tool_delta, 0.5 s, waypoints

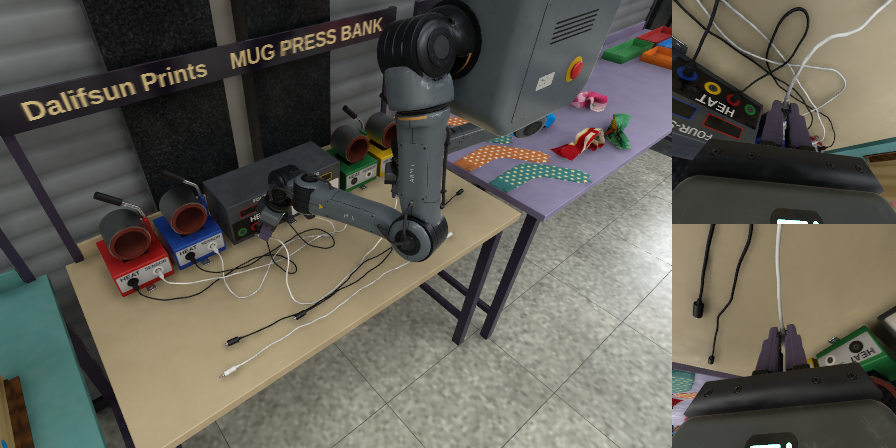R 203 838 1103, 3 96 29, -100 0 9, 11. L -193 800 864, -35 93 10, -28 0 -96, 10. Base. Camera 1730, 0 66 75, 100 0 0

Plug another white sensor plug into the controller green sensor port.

R442519535484499450490 L599325477517500545490 B500500500
